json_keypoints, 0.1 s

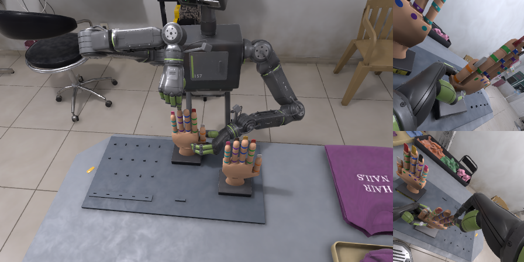R 404 -104 291, 0 -2 -100, 100 -9 0, 0, tips 16 39 123, 17 51 125, 7 43 67, -9 40 60, -21 39 54. L 411 -58 102, -9 -99 -15, -100 9 -1, 22, tips 16 -29 124, 25 -66 125, 7 -66 125, -10 -42 56, -22 -41 51. Base. Camera 1028 -11 871, -66 -4 -75, -2 100 -4
{"right": {"points": [403.9, -101.7, 411.0, 393.7, -102.8, 291.0, 413.6, -104.5, 291.0], "thumb": [15.5, 38.8, 123.5], "index": [17.2, 51.0, 125.1], "middle": [6.6, 43.3, 67.2], "ring": [-9.4, 39.9, 59.8], "little": [-20.8, 39.3, 54.4]}, "left": {"points": [421.2, 60.2, 120.4, 389.9, -56.1, 102.2, 431.7, -59.9, 102.7], "thumb": [15.7, -29.4, 123.8], "index": [24.9, -66.4, 125.3], "middle": [7.2, -66.3, 125.4], "ring": [-9.8, -42.4, 55.9], "little": [-22.3, -41.4, 50.7]}, "base": [0.0, 0.0, 0.000]}

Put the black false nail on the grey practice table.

{"right": {"points": [404.2, -101.3, 421.0, 393.9, -102.5, 301.0, 413.8, -104.2, 301.0], "thumb": [16.3, 48.2, 120.1], "index": [18.3, 40.0, 120.9], "middle": [6.6, 43.3, 64.2], "ring": [-9.4, 40.9, 56.8], "little": [-20.8, 40.3, 52.5]}, "left": {"points": [420.5, 59.9, 117.7, 396.1, -56.9, 99.4, 423.5, -59.5, 99.7], "thumb": [16.4, -57.3, 112.7], "index": [21.9, -48.9, 119.4], "middle": [5.8, -49.8, 119.0], "ring": [-10.0, -42.0, 56.1], "little": [-22.0, -41.4, 50.6]}, "base": [0.0, 0.2, 0.000]}
